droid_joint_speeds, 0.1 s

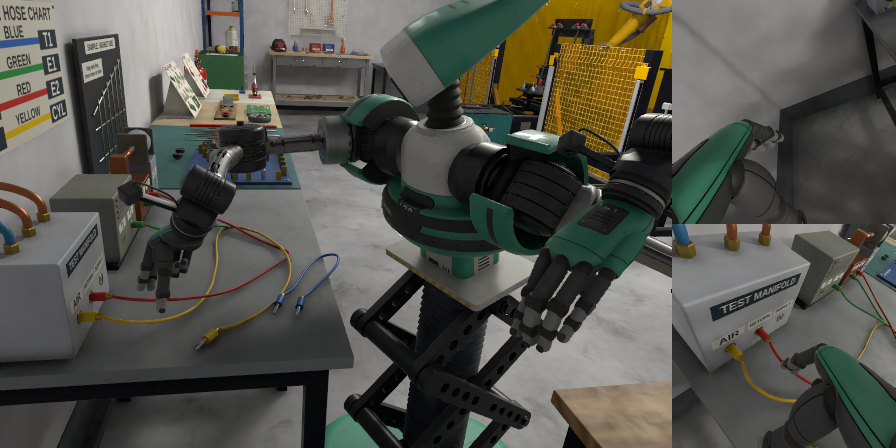R joints 98 19 -85 84 58 -113 155, 595 -83 95, 30 13 -94, 1 -99 -13, 87, tips 15 -3 125, 24 97 127, 6 99 125, -10 40 66, -21 39 59. L joints 135 131 -73 143 102 -96 12, 261 402 233, 0 0 -100, -100 0 0, 96, tips 15 12 123, 21 -106 124, 4 -106 125, -13 -107 122, -28 -104 102. Torso joints 176. Base. Camera 733 667 520, -50 -78 -38, -85 52 5

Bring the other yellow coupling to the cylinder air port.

[0.31, 0.01, -0.39, 0.24, 0.31, 0.13, -0.15, 0.20, -0.002, 0.026, 0.007, 0.000, 0.000, 0.000, 0.000, 0.024, -0.002, 0.000, 0.013, -0.001, 0.000, 0.000, 0.000, 0.01, -0.05, 0.05, -0.03, 0.04, -0.03, 0.02, 0.00, 0.000, 0.000, 0.000, 0.000, 0.000, 0.000, 0.000, 0.000, 0.000, 0.000, 0.000, 0.000, 0.000, 0.000, 0.000, -0.015, 0.000, 0.000, 0.00]
